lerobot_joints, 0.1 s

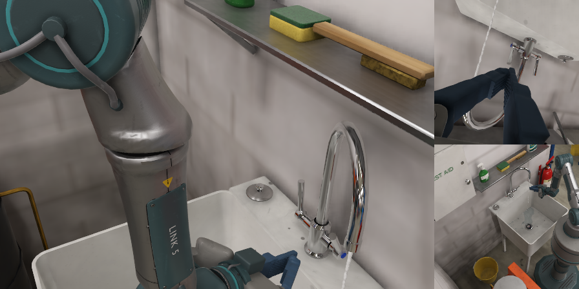R joints 30 60 118 -42 -68 0, 629 -163 1017, 92 19 -35, -21 98 -3, 0. Torso joints 380. Camera 282 -552 1576, 40 74 -54, 88 -48 0
{"j1.pos": 29.5, "j2.pos": 59.6, "j3.pos": 118.4, "j4.pos": -41.7, "j5.pos": -68.4, "j6.pos": -0.3, "grip.pos": 0, "t1.pos": 380.0}

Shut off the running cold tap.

{"j1.pos": 21.1, "j2.pos": 65.0, "j3.pos": 116.7, "j4.pos": -23.3, "j5.pos": -74.2, "j6.pos": -1.9, "grip.pos": 0, "t1.pos": 380.0}
